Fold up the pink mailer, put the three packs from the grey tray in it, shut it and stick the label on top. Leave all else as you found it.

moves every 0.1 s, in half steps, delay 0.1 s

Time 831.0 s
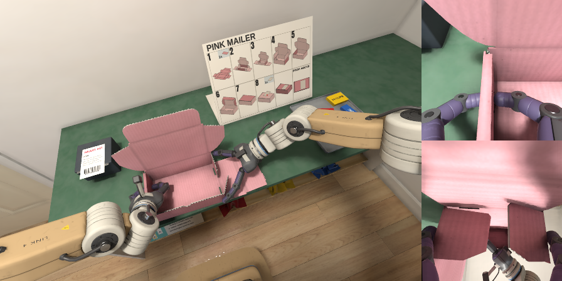C556 R491643312421556474531500405126t500418642i500582642e577571294 L437649307476569568595501533008t500510629i500486630e401572243

L496502498e506496505
R500498496 L498500498
R499498494i500499501 L500502498i500503498
R501498494t500499500 L500508498
L500512498t500499499
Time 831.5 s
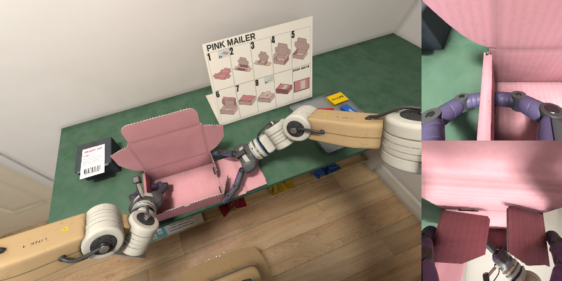C556 R491643312421556474531500405126t500417642i500582642e578571294 L436649307475568569594501533007t500510629i500487630e401572242

L500516498
Rt500501500 L500520496t500499499
Rt500502500 L500522496
hold
L498522496
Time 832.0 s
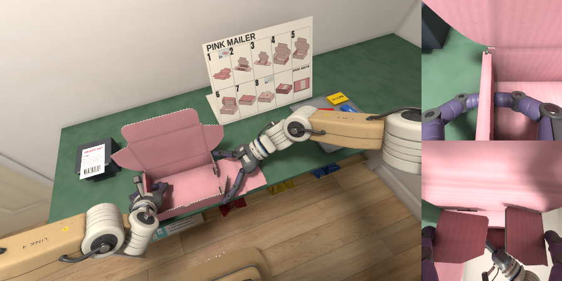C556 R491643312421556474531500405126t500417641i500581643e578571294 L437649307476568569595501533006t500510628i500487630e401572242

hold
L498522498i500504498
hold
hold
L504508502
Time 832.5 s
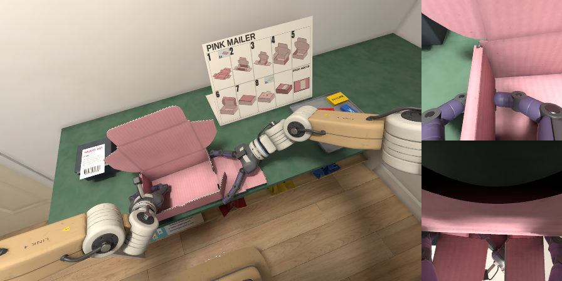C556 R491644312421556474531500405126t500417641i500581643e578571294 L436651307475569568594502533006t500510628i500487629e401573242

R500496496
hold
Rt500494497i500506496 Lt500508502i500497500
R498496500t500489492i500512491 L502500498t500513503i500494500
R496496502 L502496498t500512502i500493501
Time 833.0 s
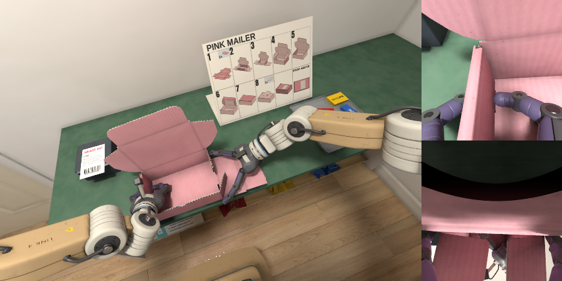C556 R491643312421556474531500405126t500415640i500583641e578571293 L436651307475568569594502533011t500513629i500485629e402572243

R496496502 L502492498i500493501
L502490496t500504501i500497501
L502486496t500500499
L500484498t500499500
L500484498
